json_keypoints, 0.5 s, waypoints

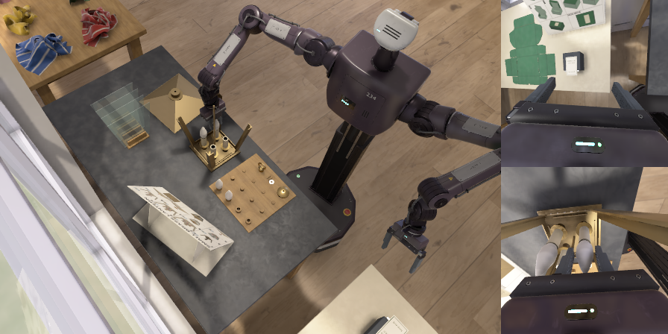R 334 -512 138, 4 19 -98, -98 19 0, 40. L 450 423 398, 41 22 -88, -27 -90 -35, 110. Base. Camera 1126 221 1725, -40 -26 -88, -64 77 7
{"right": {"points": [329.4, -534.8, 256.0, 363.2, -517.2, 138.3, 304.0, -506.0, 138.4]}, "left": {"points": [400.2, 396.9, 503.7, 432.7, 365.0, 375.0, 467.2, 481.8, 420.5]}, "base": [0.0, 0.0, 0.000]}

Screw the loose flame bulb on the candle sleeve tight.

{"right": {"points": [325.5, -532.9, 255.9, 356.0, -518.8, 138.3, 310.2, -503.5, 138.1]}, "left": {"points": [400.2, 397.1, 503.7, 432.6, 365.1, 375.1, 467.2, 481.9, 420.4]}, "base": [0.0, 0.1, 0.000]}
